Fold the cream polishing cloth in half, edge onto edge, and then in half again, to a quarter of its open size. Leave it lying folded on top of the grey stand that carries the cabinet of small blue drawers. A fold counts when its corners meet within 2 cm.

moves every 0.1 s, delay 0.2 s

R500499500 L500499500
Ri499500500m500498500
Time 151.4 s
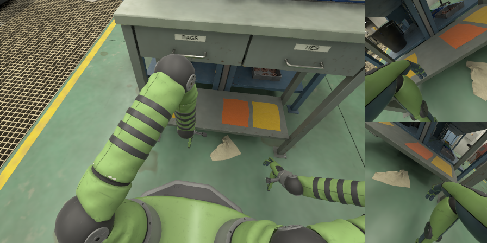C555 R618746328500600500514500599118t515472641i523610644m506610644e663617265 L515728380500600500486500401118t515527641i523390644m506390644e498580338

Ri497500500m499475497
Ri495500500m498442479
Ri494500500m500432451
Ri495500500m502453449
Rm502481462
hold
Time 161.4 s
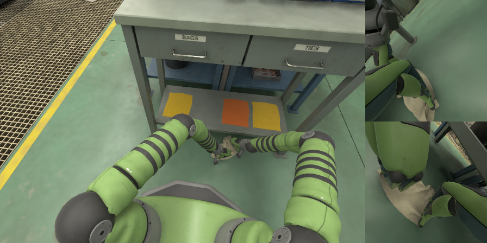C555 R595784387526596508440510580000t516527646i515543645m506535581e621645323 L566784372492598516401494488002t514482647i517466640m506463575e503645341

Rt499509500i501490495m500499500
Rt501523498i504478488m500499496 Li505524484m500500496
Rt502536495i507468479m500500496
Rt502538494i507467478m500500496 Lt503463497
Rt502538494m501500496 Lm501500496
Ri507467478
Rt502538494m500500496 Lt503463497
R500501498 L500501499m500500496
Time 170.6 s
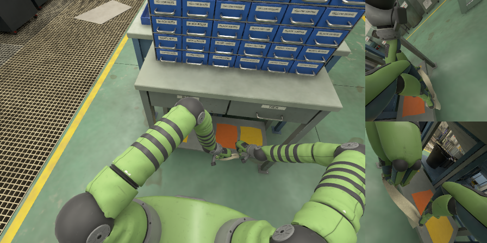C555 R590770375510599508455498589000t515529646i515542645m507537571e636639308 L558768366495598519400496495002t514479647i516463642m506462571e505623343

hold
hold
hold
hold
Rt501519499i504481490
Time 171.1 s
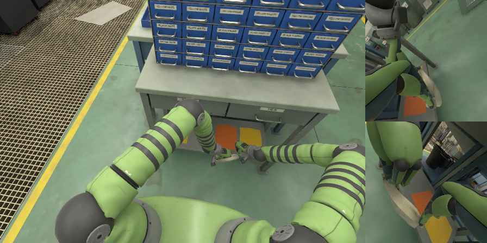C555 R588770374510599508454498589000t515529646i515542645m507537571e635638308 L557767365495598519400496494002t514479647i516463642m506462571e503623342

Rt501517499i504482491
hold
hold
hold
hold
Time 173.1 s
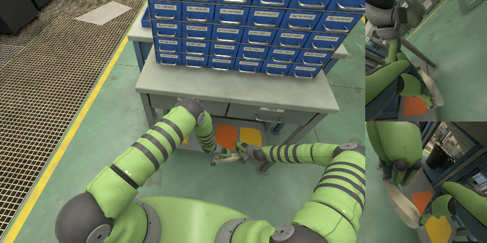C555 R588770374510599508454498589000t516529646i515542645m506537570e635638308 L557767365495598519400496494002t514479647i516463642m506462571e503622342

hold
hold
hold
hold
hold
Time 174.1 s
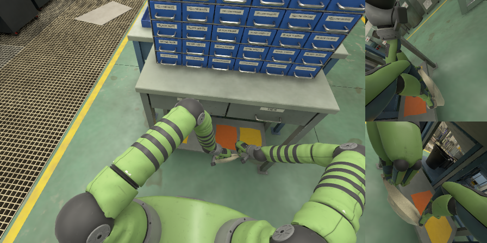C555 R593764371510599508455498589000t516529646i515542645m506537570e639633304 L561762362496598519400496495002t514479647i516463642m506462571e508617339

hold
hold
hold
hold
hold
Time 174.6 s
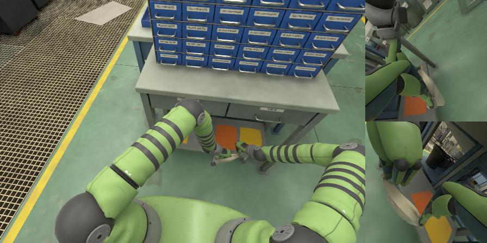C555 R588770374510599508454498589000t516529646i515542645m506537570e635638308 L557767365495598519400496494002t514479647i516463642m506462571e503622342

hold
hold
hold
hold
hold
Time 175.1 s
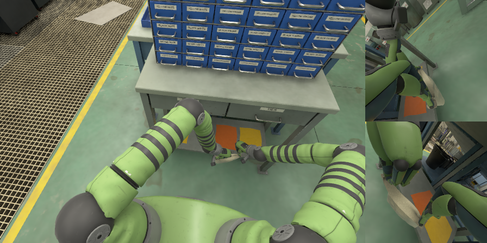C555 R593764371510599508455498589000t516529646i515542645m506537570e639633304 L561762362496598519400496495002t514479647i516463642m506462571e508617339

hold
hold
hold
hold
hold
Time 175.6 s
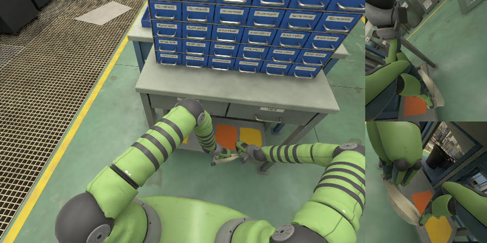C555 R593764371510599508455498589000t516529646i515542645m506537570e639633304 L561762362496598519400496495002t514479647i516463642m506462571e508617339

hold
hold
hold
hold
hold
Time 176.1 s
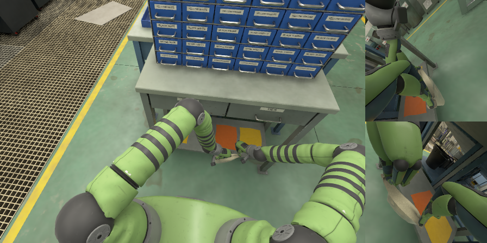C555 R593764371510599508455498589000t516529646i515542645m506537570e639633304 L561762362495598519400496495002t514479647i516463642m506462571e508617339

hold
R498482490501502503500 L496482496501501499500
R497466481502504506500 L492466492501502499500
R496451472503507508500 L488450489502503499500
R495446469503508509500 L486445487502503499500
R493444469502508509500t500521498i504479488 L486444487502504499500t502484500i502513493
R493442471502507509500t501525498i505476486 L486443487t502480500i503516491
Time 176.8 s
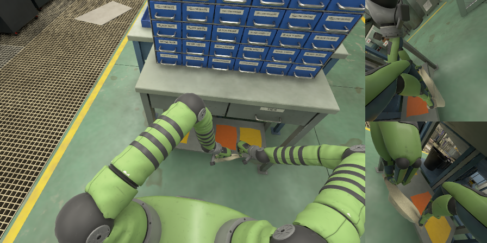C555 R585757366505599510459493591000t516529646i515542645m506537570e640628297 L553755361497598521400497497002t514479647i516463642m506462571e502607339

R492440474502507508500t501529497i506473484e520462469 L486440489501503499500t503476499i504519488
R491437478502506508500t501533496i506470481e516458471 L485437491501503500500t502472499i504522486e488459496
R489433484501506507500t502536494i507468478e510453477 L484432494501503500500t503468498i505525484e476437492
R488429489501505506500t502532495i507470481m500500497 L484429496501503500500t503464497i506527481e470435491
R486426494501504505500t502536494i507468479 L483426498t503469498i505525484e464435490
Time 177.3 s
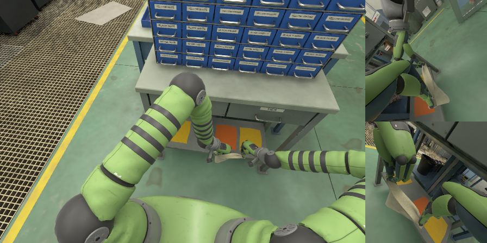C555 R588730355494599513470486595000t516529647i515542645m506537569e654610284 L553727356499597523400499502001t513478647i516463642m506461571e503581336

R487424496501504505500t502538494i507467478 L483425499500502500500t504465496i506527481e458436488
R485424497501504505500t502535495i507469480 L483424499e453438487
R485424497501504505500t502536495i507468479 L483423500501502499500e447442485
R485423497501504504500t502538493i508467477 L483423500e442445485
R485423497501504504500 L483423500501502499500e437450484
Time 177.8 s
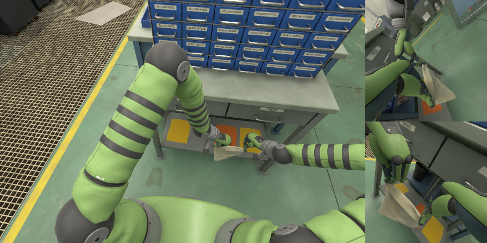C555 R579709357489598514476483596000t516529646i515542645m506537569e648591283 L543707359500597524400499503000t513478647i516463642m506461571e483562334

R485423497501504504500t502534495i507469480 L483423500e431456485
R485424497501504504500t501530496i506472483 L483424500500502500500
R485423498501503505500t501527497i505475485 L483424500
R485423499501503504500t501525497i505476486m501500497 L483424501501502500500
R486423499501503504500t500519499i504481490 L483423502
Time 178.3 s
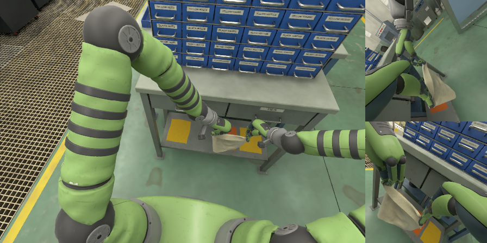C555 R573680356484597516482481596000t516529646i515542645m506537569e638564274 L537678359502597525400500506000t513477647i516463642m506461571e457545328

R486423500501503503500t500523498i504478487 L484423503
R487423502501502503500t500519499i504481490 L485422505
R488425504t501523498i505478488 L486425506500501500500
R490439504t500527497i505474485m500499498 L490438505
R493455504t501531496i506472483 L493455503
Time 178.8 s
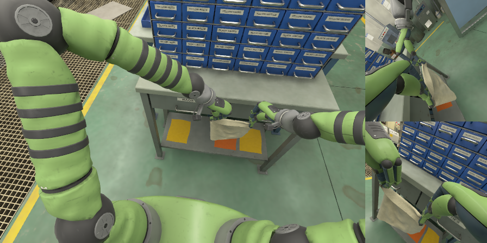C555 R568650357480596518486479597000t516529646i515543645m507537568e618538258 L532648361502596526400500507000t513477647i516463642m506461571e429541324

R495469503t501534495i507469480 L496468502
R497475503t500527497i505474485m500500497 L497475502t503468497i505525483
R497477502t500519499i504481490 L497476502t503476499i504519488
R497477502t500517499i503482491 L497477502t502484500i502513493m500500497
R497477502 L497478503t502486500i502512494
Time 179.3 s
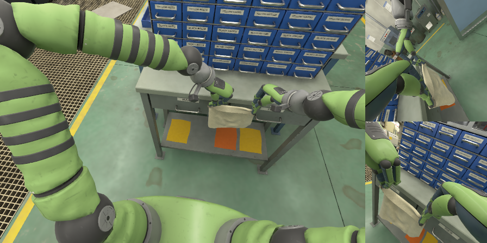C555 R566633359480596518487479597000t516529646i515543645m506537568e606530251 L529631362502597526400500508001t513478647i516463642m506461571e421541321

R497479502m500500498 L498480502m500501497
R498481502i501482490 L498482503
R498483502 L498483502
R498483502 L498483503
R498484502 L498483502
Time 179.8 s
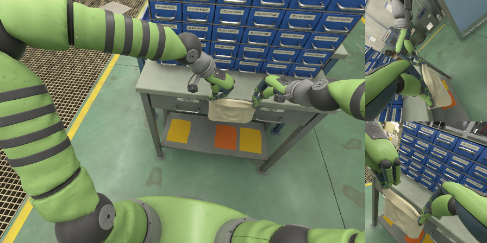C555 R565626360480596518487479597000t517529647i516543645m506537567e600527247 L529624364502597526400500508001t513478647i517462643m506461571e419540319

R498483502 L498483503
R498483502 L498484503
R498478505 L498479505
R498470509 L498470510e496502500
R498462514 L498462515e496503501
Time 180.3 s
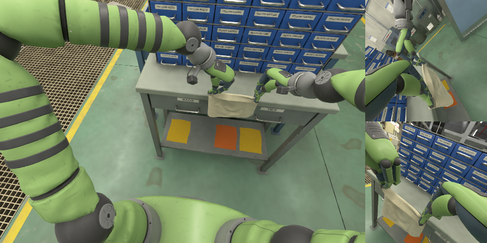C555 R564621361480596518487479597000t516529647i515543645m506537566e599526245 L528618365502597526400500508001t513478647i517462643m506461571e418539318

R498459517e503502501 L498459518e498504504
R499465516 L498465516
R499476511 L499477510
hold
hold
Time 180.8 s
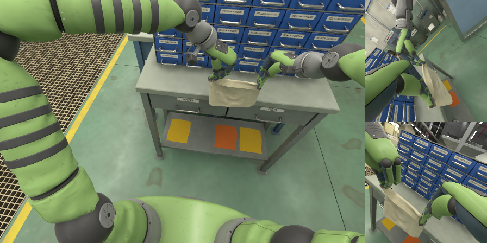C555 R569601364480596518487479597000t516529647i515543645m506537566e603521242 L532599368502597526400500509001t513478647i517462643m506461571e422535316

hold
hold
hold
hold
R499500498
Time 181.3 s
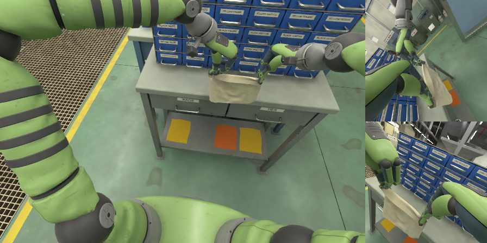C555 R564606368480596518487479597000t516529647i515543645m506537566e599527245 L527603372502597526400500508001t513478647i517462643m506461571e417540319

L499500498
hold
hold
hold
hold
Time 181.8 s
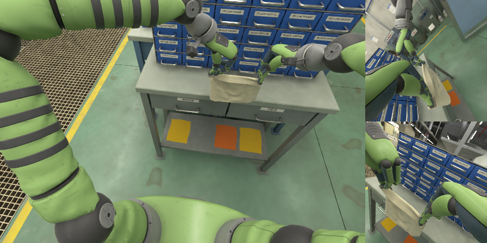C555 R564606368480596518487479597000t516529647i515543645m506537566e599527245 L527603371502597526400500508001t513478647i517462643m506461571e417540318

hold
hold
hold
hold
hold
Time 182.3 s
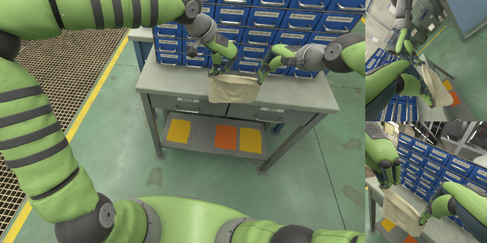C555 R564606368480596518487479597000t516529647i515543645m506537566e599527245 L527603371502597526400500508001t513478647i517462643m506461571e417540318

hold
R498494508501500502500 L498499509500498496500
R497488518501499504500 L497499518501496492500
R495483527501499505500 L496499527501494489500
R494480531501499505500 L496499531501494488500
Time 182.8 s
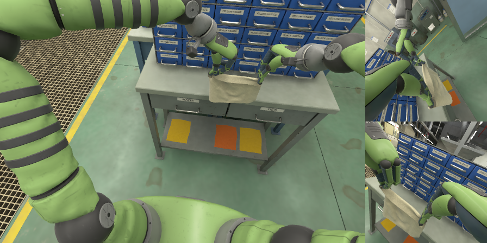C555 R564605369478596519487478597000t516529647i515543645m506537566e598526246 L527603373504596526400503507001t513478647i517462643m506461571e416541319

R494479532502499505500e462489527 L496499532501494487500
R494477535503499506500e459491531 L496499534501493487500
R494476539503498507500e457493535 L496500537501492485500
R493474542503498508500e456496539 L495500539501492484500
R493473543503498508500e456499542 L495500541501492484500
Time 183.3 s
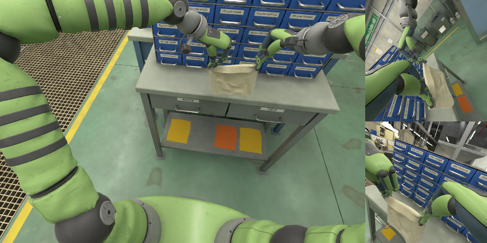C555 R561597382471594520487476596000t516529647i515543645m506537566e584522257 L527603386518594528402519498001t513478647i517462643m506461570e412546323

R492473543503498508500e456503544 L495500542501492484500
R492473543503498508500e456506546 L496499541502492484500
R492473544503498508500t500520498i504480489e457510548 L496499541502491483500
R493474543503498508500t501524498i505476487e459514549 L495500541502491483500
R494479534503499506500t501528496i506473484e469514539 L497500532501493487500t502485500
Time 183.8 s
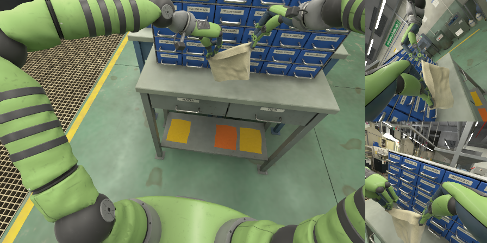C555 R558588398462590521487472595000t516529647i515543645m506537566e567523274 L526603401533589531408538489001t514478647i517462643m506461570e406555329

R496487521t501532496i506471482e481510525 L498500520t502486500
Rt502536494i507468479
R500496501501500501500t501531496i506471482
Rt501523498i505477487m501500498
Rt500518499i503481490
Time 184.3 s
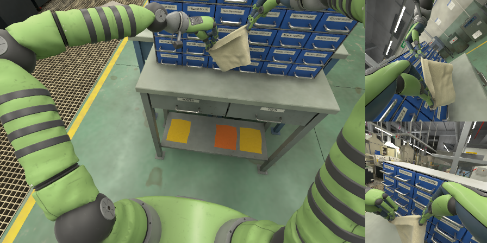C556 R556582407456587522486469594000t516530646i515542645m506537566e561527282 L526603409542584536415550482001t514478647i517462643m506461570e405561330

Rt500517499i503482491m500500499
hold
Ri501482490
hold
Rm501499500 L500499499
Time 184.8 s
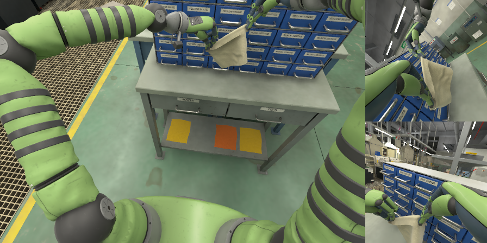C555 R561576406456587523488469594000t518529647i519543645m506537566e563521280 L531598408542584535415550484001t514478647i517462643m506461570e408556331

hold
hold
hold
hold
hold
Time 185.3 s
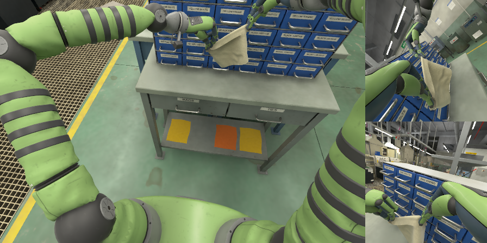C555 R561576406456587523488469594000t516529647i515543645m507536566e563521280 L530598408542584535415550484001t514478647i517462643m506461570e408556331

hold
hold
hold
hold
hold
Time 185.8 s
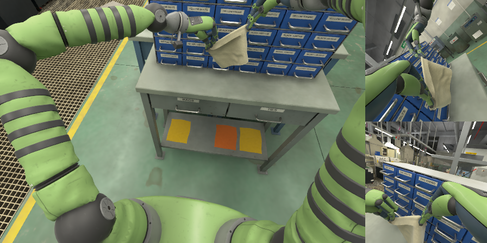C555 R561576406456587523488469594000t516529647i515543645m507536566e563521280 L530598408542584535415550484001t514478647i517462643m506461570e408556331

hold
hold
R504511499500502498500e489503506 L503501501500501504500
R508523500500504496500e484504508 L505503503499502508500
R511534501500505494500 L508504505498503512500
R513537502500506493500 L509504506498503513500
